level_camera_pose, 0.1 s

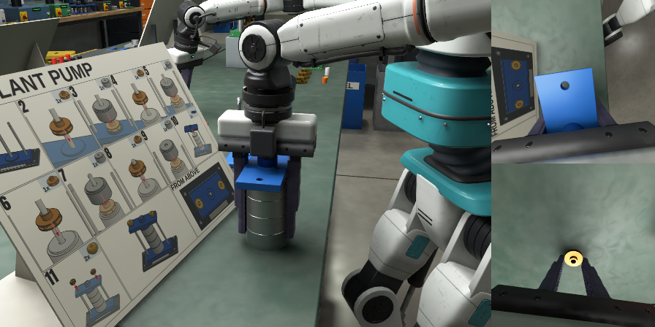R -201 336 1360, -23 97 12, -47 0 -88, 40. L 29 337 632, 0 100 0, 98 0 -21, 58. Base. Camera 363, 0 36 93, 100 0 0
R450584590477597512453500412040 L507584408500600500598500479058 B500500500

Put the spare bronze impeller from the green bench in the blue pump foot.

R450586590478597512453500412031 L507584408500600500598500479048
